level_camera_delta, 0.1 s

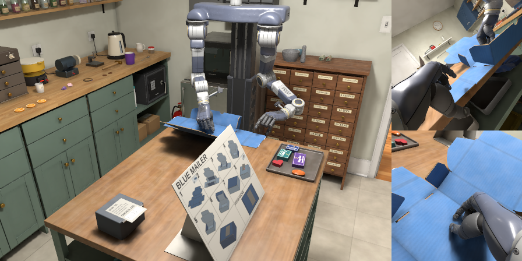R 74 787 1577, 34 94 -8, -26 1 -97, 3, tips 15 34 125, 16 59 126, 7 44 74, -10 40 66, -21 39 59. L 325 779 1549, -56 77 -32, 66 64 39, 53, tips 15 0 124, 15 -94 126, 6 -43 75, -10 -40 66, -21 -39 60. Base. Camera 1685, -1 45 89, 100 2 0

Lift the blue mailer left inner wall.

R502521505505500500512t499497501i497517502m500500499r500500499l500500500 L498512499500501500499t501500500i500500500m500500500r500500500l501500500 B500500500
